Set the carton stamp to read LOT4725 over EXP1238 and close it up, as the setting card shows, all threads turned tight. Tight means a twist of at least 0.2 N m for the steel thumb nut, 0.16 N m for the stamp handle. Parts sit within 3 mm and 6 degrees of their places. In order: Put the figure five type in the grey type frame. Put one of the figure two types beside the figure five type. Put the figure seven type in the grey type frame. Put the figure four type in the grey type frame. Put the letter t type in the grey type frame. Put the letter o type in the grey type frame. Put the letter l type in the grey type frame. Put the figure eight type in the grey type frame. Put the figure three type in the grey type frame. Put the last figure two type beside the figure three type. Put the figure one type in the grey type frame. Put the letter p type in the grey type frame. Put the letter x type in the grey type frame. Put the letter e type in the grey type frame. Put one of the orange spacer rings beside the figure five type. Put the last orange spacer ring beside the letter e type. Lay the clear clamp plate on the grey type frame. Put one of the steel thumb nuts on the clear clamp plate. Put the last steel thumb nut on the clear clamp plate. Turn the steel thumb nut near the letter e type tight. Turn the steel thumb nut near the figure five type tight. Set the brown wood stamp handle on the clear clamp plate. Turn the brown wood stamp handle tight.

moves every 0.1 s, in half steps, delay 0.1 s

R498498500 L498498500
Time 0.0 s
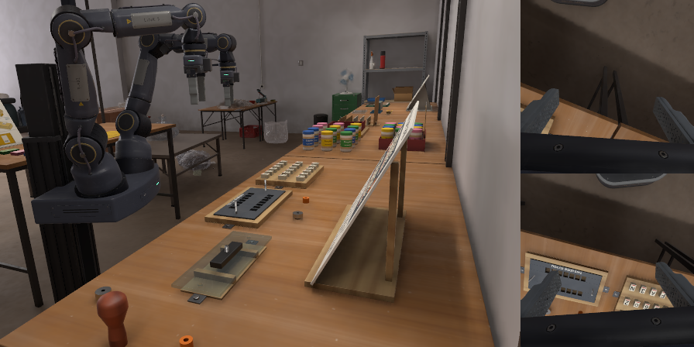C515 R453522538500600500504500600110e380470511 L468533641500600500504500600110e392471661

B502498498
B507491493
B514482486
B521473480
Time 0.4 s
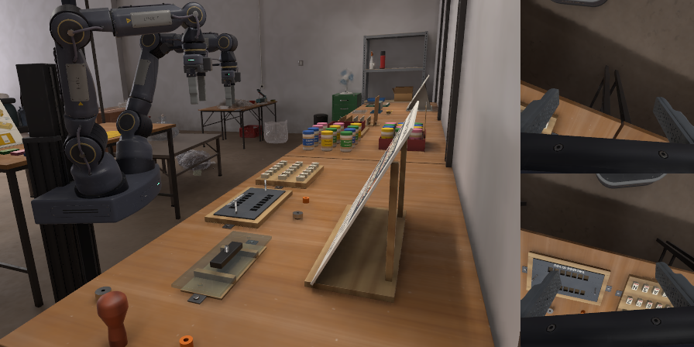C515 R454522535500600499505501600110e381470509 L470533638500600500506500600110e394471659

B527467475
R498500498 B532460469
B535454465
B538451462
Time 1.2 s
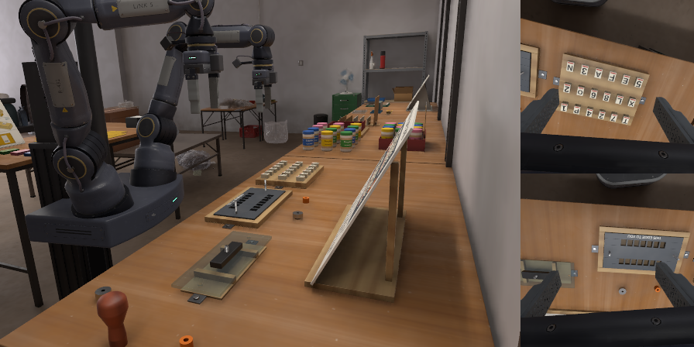C515 R467522474500600500526500597110e389470466 L503533571500600500526500597110e431471611

B534457467
B529463472
B524470477
B518478482
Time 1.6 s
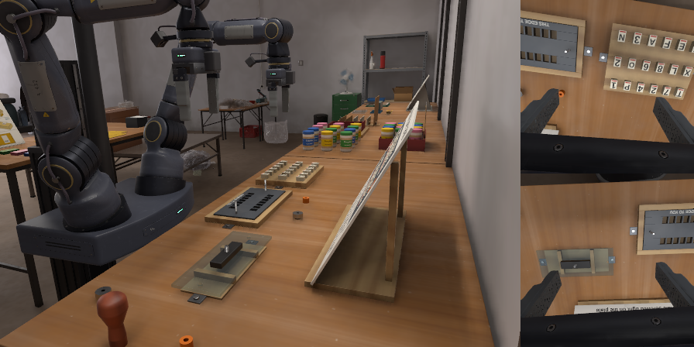C515 R468522444500600500535500594110e390470443 L514533538500600500535500594110e446471583

B511487489
hold
hold
hold
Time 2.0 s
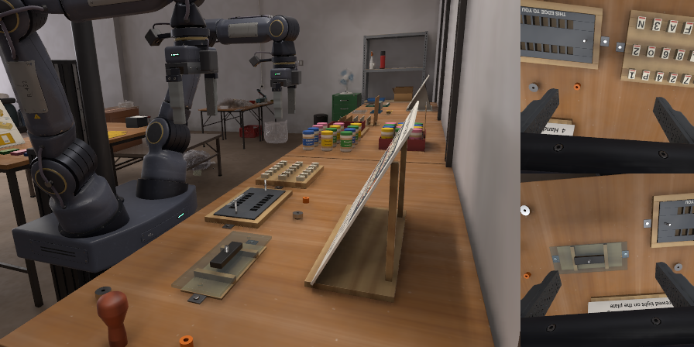C515 R468522436500600500537500593110e389470435 L516533529500600500537500593110e451471573

hold
hold
hold
hold
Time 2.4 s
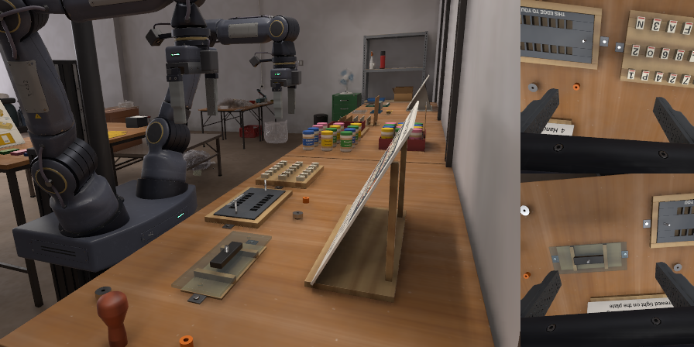C515 R468522437500600500537500593110e390470435 L516533529500600500537500593110e451471573

R498516480 L498510520500512500460
R501532460 L499522540500526500460
R500534456 L500526550500532500460
R499528464 L499528554500534500500
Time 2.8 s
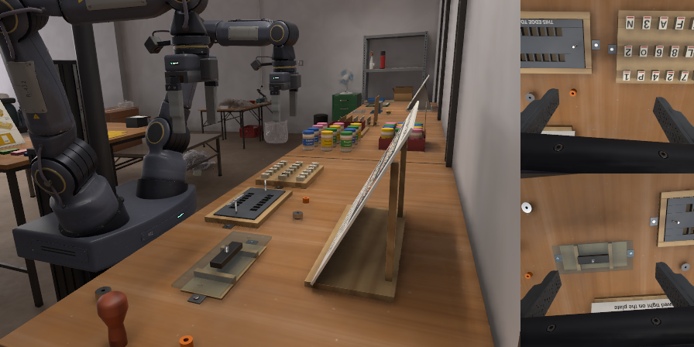C515 R468527431500600500537500593110e390470435 L516536535500600500549500587106e450471575

R498516478 L497530554500536500460
L499530554500536500460
L499528556500536500465
L499530556500536500500
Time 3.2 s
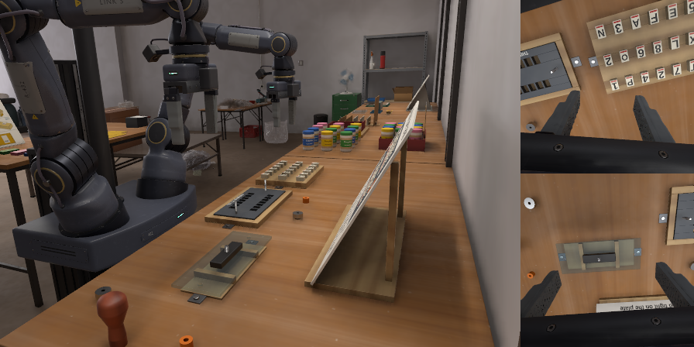C515 R468530427500600500537500593110e390470434 L516543546499600500570501571055e447471579

L499530556500536498500
L499530554500536498500
L499530554500536500500
L499530554500534500500
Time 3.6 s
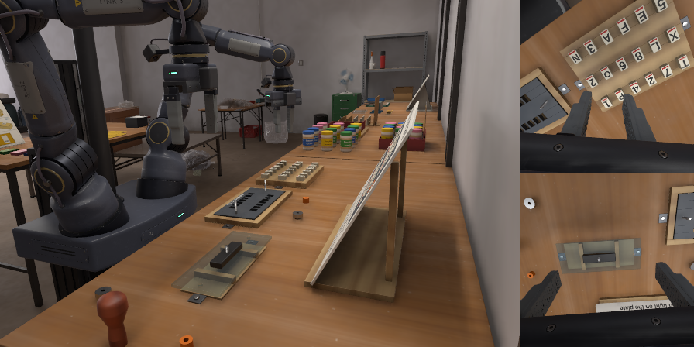C515 R468530427500600500537500593110e390470434 L517550559500600500587500549035e444471581

L499530556502536500500
L499528554502536500500
L501528554500536500500
L501530556500536498500
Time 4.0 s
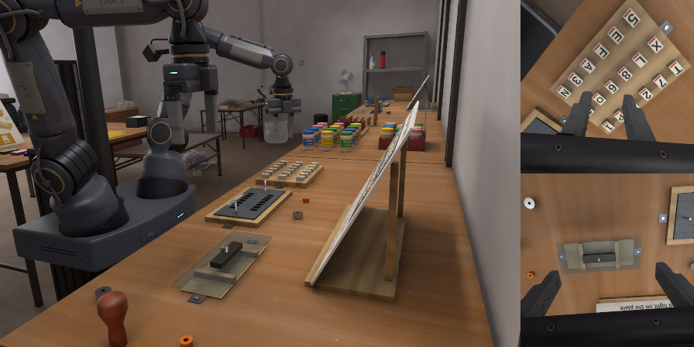C515 R468530427500600500537500593110e390470434 L517557571499600500597500524035e444471582

L499530556500536498500
L497530554500536500500
L499530554500536500500
L499530554500536500500
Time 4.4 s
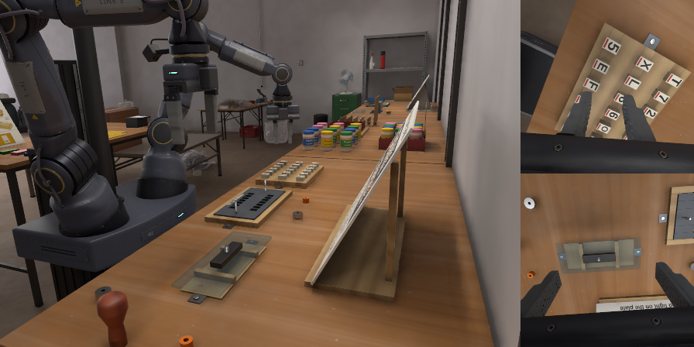C515 R468530427500600500537500593110e390470434 L517564583500600500600500497035e446472584

L498534552500536500500
L500538544502534498500
L499542532502532500500
L497536516500526500500
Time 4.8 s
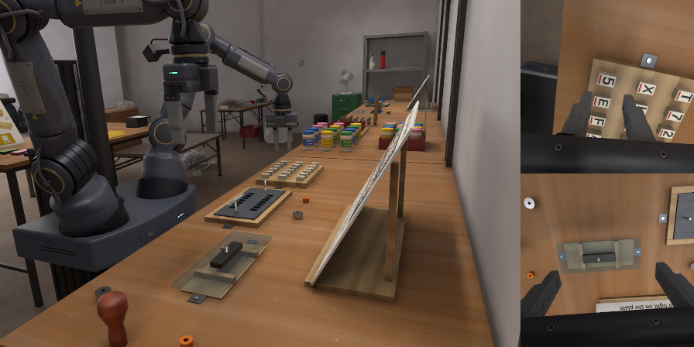C515 R468530427500600500537500593110e390470434 L517572593500600500595500470035e450474585

L499522506500516500500
L498506502
hold
hold
hold
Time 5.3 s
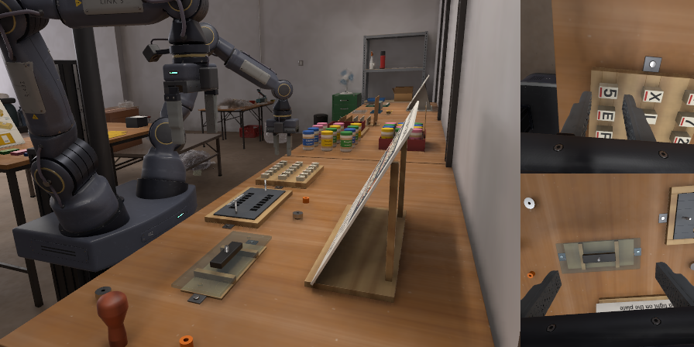C515 R468530427500600500537500593110e390470434 L517577595499600500592501461035e453475586

hold
R496498500 L498496498
hold
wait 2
L498520500
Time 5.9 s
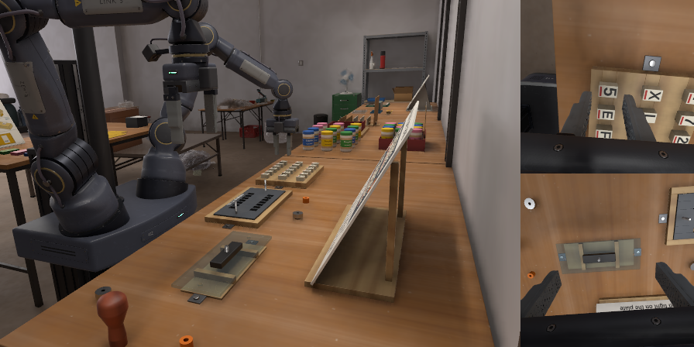C515 R468530427500600500537500593110e390470434 L517576595499600500592501461035e452475586

L498538500500500498500
L500540500
L498530500
L498516500
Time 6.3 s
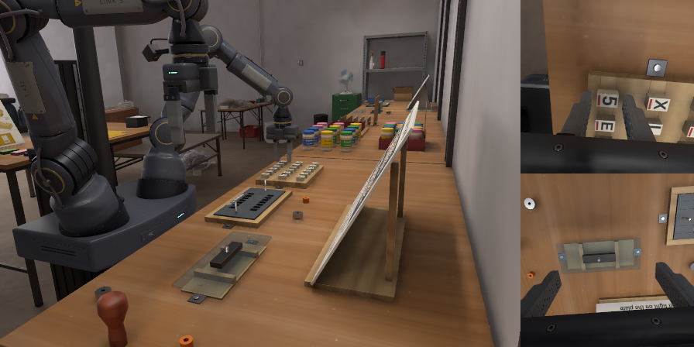C515 R468530427500600500537500593110e390470434 L518583595500600500592500461035e455476586

hold
L498498500
L498498500500500500477
hold
hold
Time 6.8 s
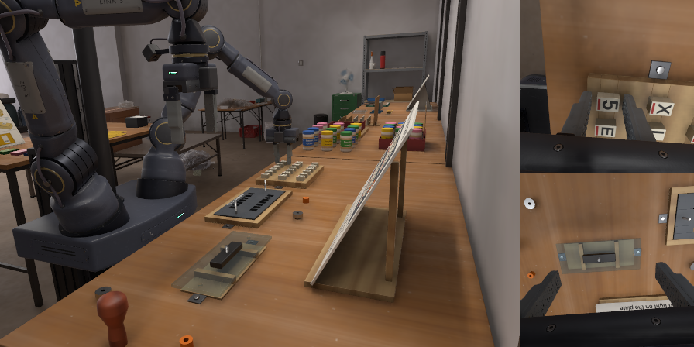C515 R468530427500600500537500593110e390470434 L517585595500600500592500461035e457477586

hold
hold
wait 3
L498470500
L498442496
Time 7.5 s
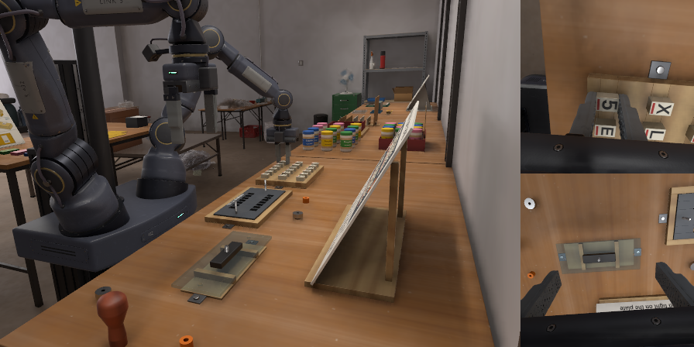C515 R468530427500600500537500593110e390470434 L517585595500600500592500461024e457477586

L492430477
L488438451
L481462423
L475482400
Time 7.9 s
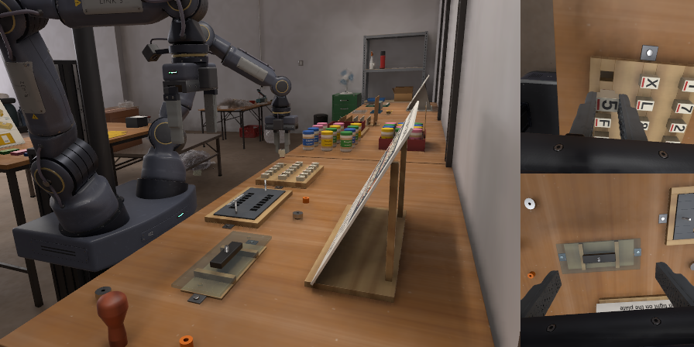C515 R468530427500600500537500593110e390470434 L516572590500600500592500461024e449473585

L473494392
L475496390
L475498390
L473498392
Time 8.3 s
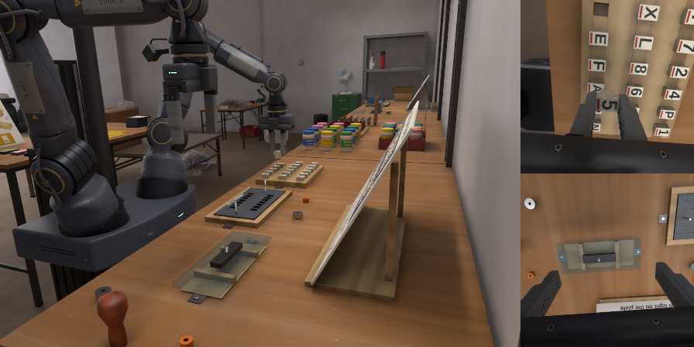C515 R468530427500600500537500593110e390470434 L511570567500600500592500461024e445471583

L473496392
L475496394
L475496394
L475496392
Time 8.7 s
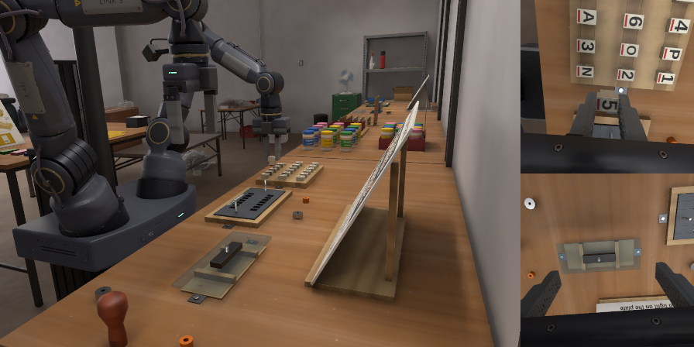C515 R468530427500600500537500593110e390470434 L506569543500600501592500461024e448471580

L475496392
L475498392
L475498394
L475496392
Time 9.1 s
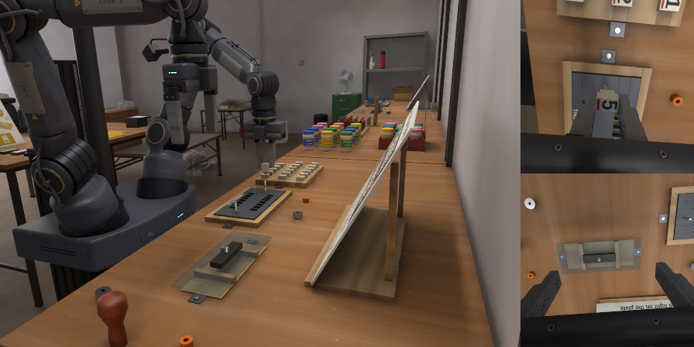C515 R468530427500600500537500593110e390470434 L500569519500600501592500461024e456472571

L473496390
L473498394
L475502398
L478510410
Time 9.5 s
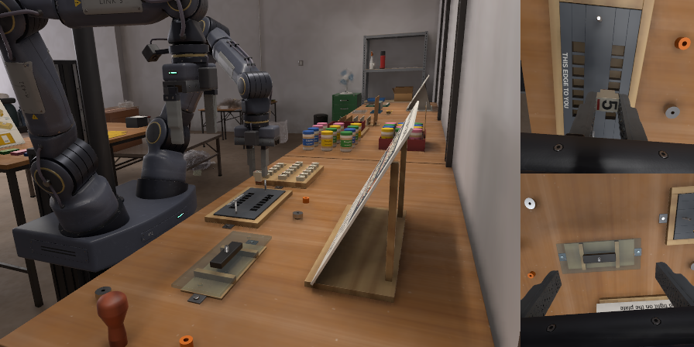C515 R468530427500600500537500593110e390470434 L495568495500600501592500461024e463475558

L485524441
L492534473
R498498502 L497524492
hold
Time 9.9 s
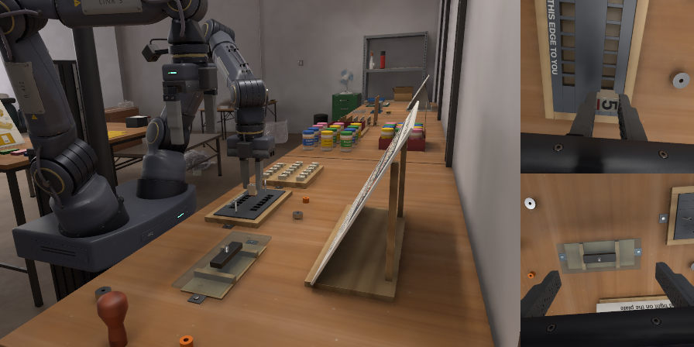C515 R468530427500600500537500593110e390470434 L491573481500600500592500461024e468478547

hold
hold
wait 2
L500500504
hold
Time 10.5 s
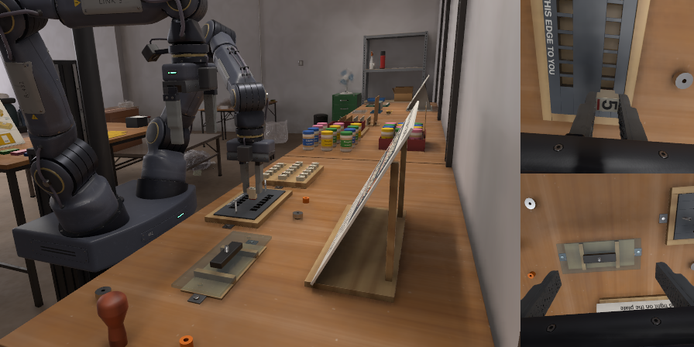C515 R468530427500600500537500593110e390470434 L491574481500600500592500461024e468478546

hold
hold
L498516500
L498534500
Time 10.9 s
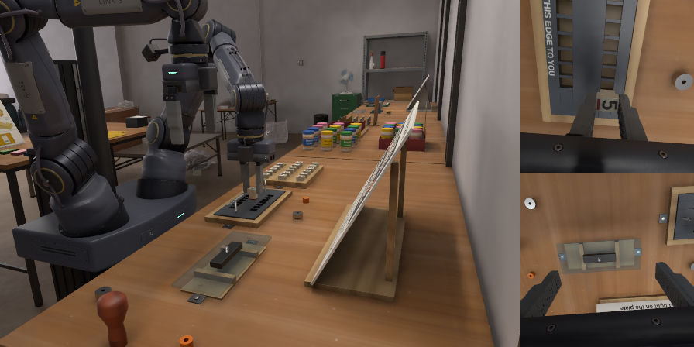C515 R468530427500600500537500593110e390470434 L492575481500600500592500461024e468478546

L498538500
L498532500
L498526500
L498524502500500500512
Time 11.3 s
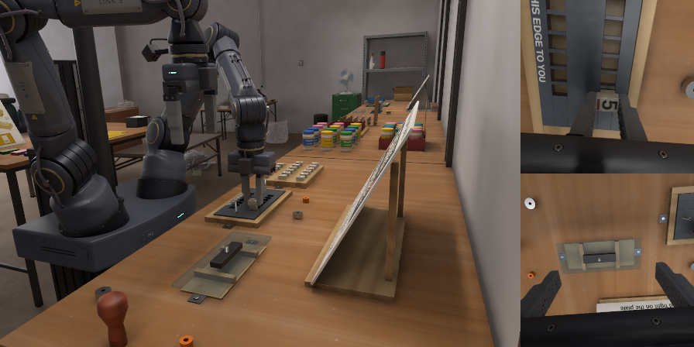C515 R468530427500600500537500593110e390470434 L492583481500600500592500461024e470481543

L500514502
hold
hold
hold
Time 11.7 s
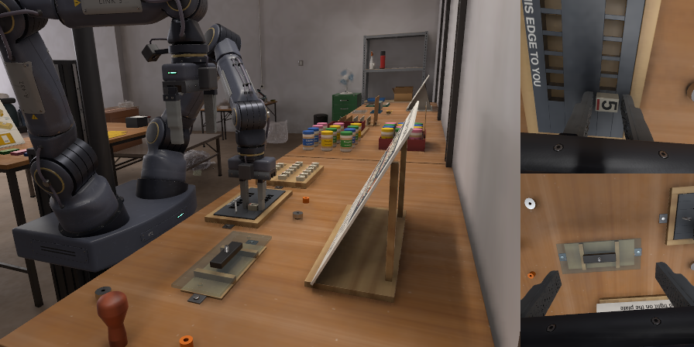C515 R468530427500600500537500593110e390470434 L492585481500600500592500461036e472482542

hold
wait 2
L498472502
L501446510
L509442535
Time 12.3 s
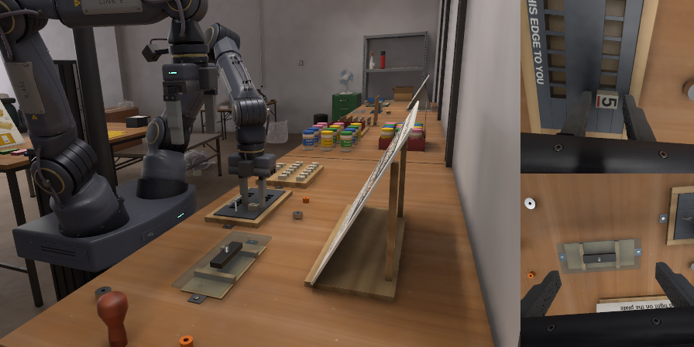C515 R468530427500600500537500593110e390470434 L492582481500600500592500461036e471481543

L519456563
L527476586
L531492600
L533498608
